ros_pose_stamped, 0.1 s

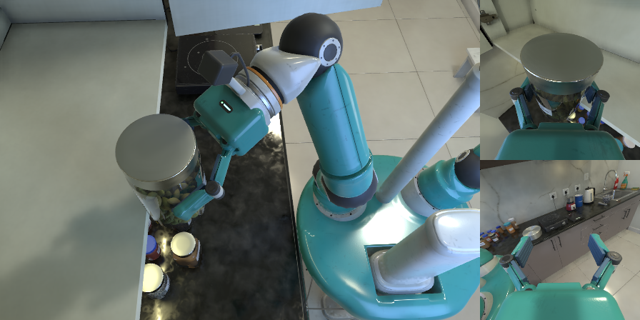R 462 -310 400, 48 88 -7, 87 -48 -14, 96. L -194 548 746, -58 76 -28, 79 61 0, 78. Camera -370 465 1094, 50 -2 -86, -4 -100 0
right_pose: {position: {x: 0.4624, y: -0.3101, z: 0.4002}, orientation: {x: -0.654, y: -0.328, z: -0.559, w: 0.390}}
right_gripper: {position: 0.0960}
left_pose: {position: {x: -0.1936, y: 0.5484, z: 0.7459}, orientation: {x: -0.356, y: -0.718, z: -0.264, w: 0.537}}
left_gripper: {position: 0.0782}

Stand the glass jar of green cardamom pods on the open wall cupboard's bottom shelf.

right_pose: {position: {x: 0.4626, y: -0.3102, z: 0.4000}, orientation: {x: -0.654, y: -0.327, z: -0.559, w: 0.390}}
left_pose: {position: {x: -0.1745, y: 0.5934, z: 0.7534}, orientation: {x: -0.402, y: -0.691, z: -0.304, w: 0.518}}
left_gripper: {position: 0.0684}
